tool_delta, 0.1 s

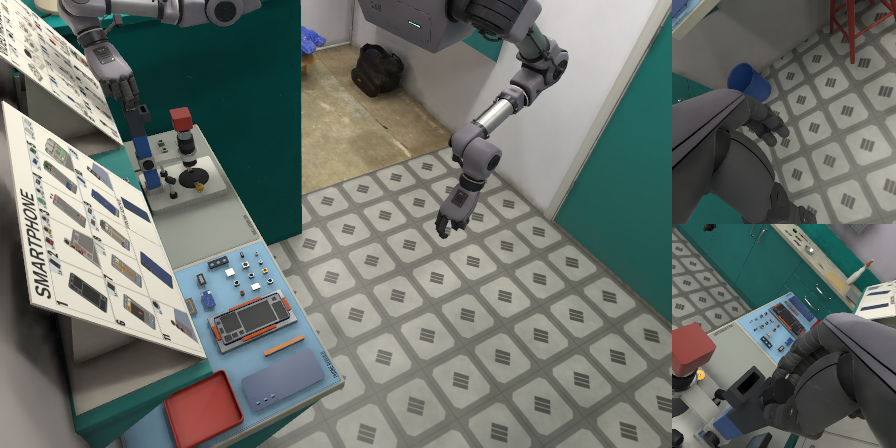R -482 681 1026, 0 100 -1, 69 -1 -72, 22, tips 15 27 125, 22 65 126, 5 64 126, -11 40 65, -27 38 59. L 380 958 911, 31 94 16, 73 -34 60, 79, tips 15 0 124, 25 -93 125, 5 -94 126, -11 -40 66, -27 -38 59. Base. Camera 1857, 4 73 68, 100 -5 0

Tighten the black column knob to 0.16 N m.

R500500500500500500484t501514496i500494498m500495498r500500497l500500497 L501500500500500500501t500500500i500499500m500500500r500499499l500500500 B500500500
